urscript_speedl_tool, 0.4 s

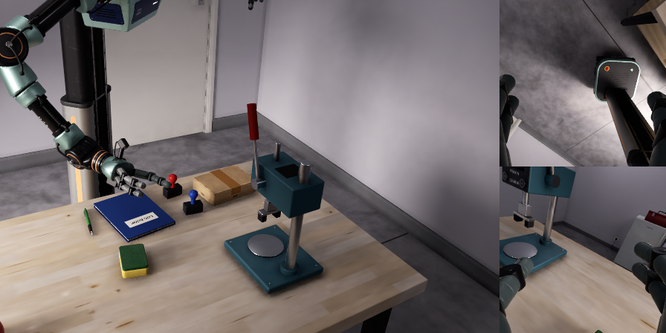R -187 716 1141, 87 9 -48, -43 -35 -84, 101, tips 0 -60 146, 12 59 147, -12 59 147. L 55 433 2048, 0 100 0, -21 0 -98, 126, tips 0 75 145, 12 -74 147, -12 -74 147. Camera 920, 4 49 87, 100 -8 0

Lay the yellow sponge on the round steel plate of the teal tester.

speedl(in_tool([-0.153, 0.020, -0.043, -0.80, -0.80, 0.78]), a=5) # right
rq_move(50) # right
set_thumb([0.000, 0.000, 0.000]) # right
set_index([0.000, 0.000, 0.000]) # right
set_middle([0.000, 0.000, 0.000]) # right
speedl(in_tool([-0.001, 0.000, 0.000, 0.00, 0.00, 0.00]), a=5) # left
rq_move(0) # left
set_thumb([0.000, 0.000, 0.000]) # left
set_index([0.000, 0.000, 0.000]) # left
set_middle([0.000, 0.000, 0.000]) # left
